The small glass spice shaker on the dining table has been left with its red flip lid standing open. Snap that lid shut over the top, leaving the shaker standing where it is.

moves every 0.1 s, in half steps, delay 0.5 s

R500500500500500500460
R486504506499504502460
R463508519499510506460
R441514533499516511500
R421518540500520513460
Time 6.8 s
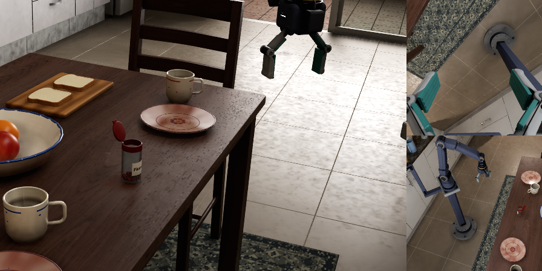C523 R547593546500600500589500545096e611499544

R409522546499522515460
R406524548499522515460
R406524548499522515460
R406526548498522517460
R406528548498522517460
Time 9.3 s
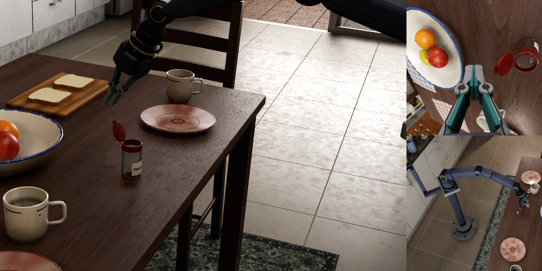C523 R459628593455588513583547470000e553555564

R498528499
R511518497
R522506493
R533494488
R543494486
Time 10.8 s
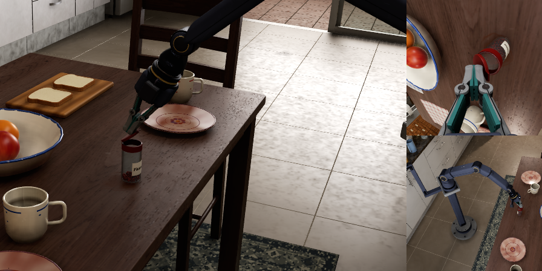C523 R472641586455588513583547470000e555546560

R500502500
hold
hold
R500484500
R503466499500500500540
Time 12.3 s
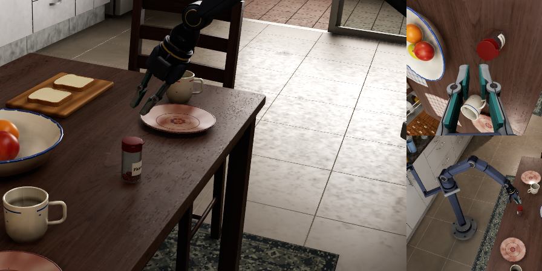C523 R478625584455588513583547470019e561534559

R513494496498500499537
hold
R500500500
hold
hold
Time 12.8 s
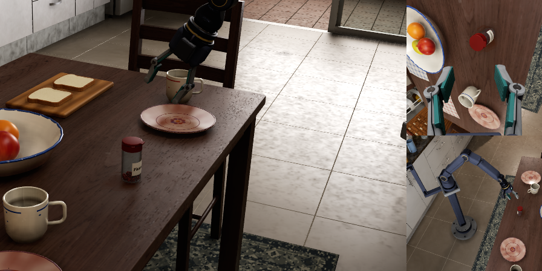C523 R488615581455588513583547470063e571521555

hold
hold
hold
hold
hold
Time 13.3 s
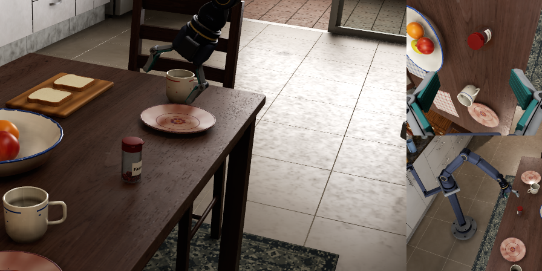C523 R490615581455588513583547470096e572520555

hold
hold
hold
hold
hold
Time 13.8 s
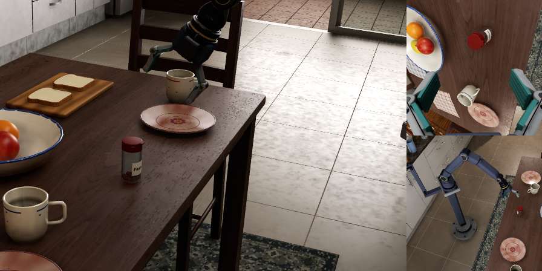C523 R490615581455588513583547470096e572520555

hold
hold
hold
hold
hold
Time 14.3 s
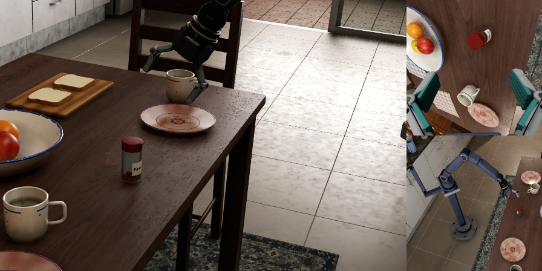C523 R490615581455588513583547470096e572520555

done
